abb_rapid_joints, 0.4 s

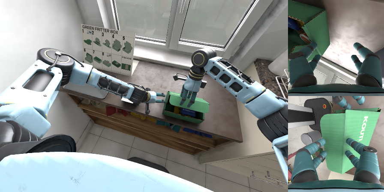R joints 69 20 -73 74 80 -102 52, 480 -87 910, -26 0 -96, 96 0 -26, 49, tips 18 -33 131, 19 33 131, -19 33 131, -19 -33 131. L joints 80 35 -122 102 25 -34 29, 507 63 803, 51 -36 -78, -4 90 -43, 87, tips 18 51 131, 19 -53 130, -19 -50 131, -19 50 131. Torso joints 719. Base. Head 17 56. Camera 121 22 1407, 53 16 -83, 29 -96 0
T_ROB_R: MoveAbsJ [68.7,20.3,-73.1,74.3,80.2,-102.5,52.1], vmax, fine, tool0;
T_ROB_R: g_MoveTo 49.3;
T_ROB_R: Set_thumb [18.2,-32.8,130.9];
T_ROB_R: Set_index [18.6,32.7,131.1];
T_ROB_R: Set_middle [-18.6,33.0,131.3];
T_ROB_R: Set_ring [-18.6,-32.9,130.8];
T_ROB_L: MoveAbsJ [80.3,35.0,-121.5,102.2,25.1,-34.0,28.7], vmax, fine, tool0;
T_ROB_L: g_MoveTo 87.4;
T_ROB_L: Set_thumb [18.2,50.5,131.4];
T_ROB_L: Set_index [18.6,-53.1,130.2];
T_ROB_L: Set_middle [-18.6,-50.5,131.2];
T_ROB_L: Set_ring [-18.6,50.3,131.1];
Set_torso [719.3];
Set_base [0.0,0.0,0.0];
Set_head [17.1,56.1];

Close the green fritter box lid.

T_ROB_R: MoveAbsJ [68.1,22.2,-73.5,78.5,77.9,-100.2,53.4], vmax, fine, tool0;
T_ROB_R: g_MoveTo 52.7;
T_ROB_R: Set_thumb [18.2,-34.8,130.9];
T_ROB_R: Set_index [18.6,34.7,131.1];
T_ROB_R: Set_middle [-18.6,34.0,130.3];
T_ROB_R: Set_ring [-18.6,-34.9,130.8];
T_ROB_L: MoveAbsJ [80.1,34.3,-121.7,101.8,25.3,-34.5,28.5], vmax, fine, tool0;
T_ROB_L: g_MoveTo 71.9;
T_ROB_L: Set_thumb [18.3,50.7,131.3];
T_ROB_L: Set_index [18.6,-47.7,132.3];
T_ROB_L: Set_middle [-18.6,-50.9,131.1];
T_ROB_L: Set_ring [-18.6,50.7,131.1];
Set_base [0.1,0.1,0.0];
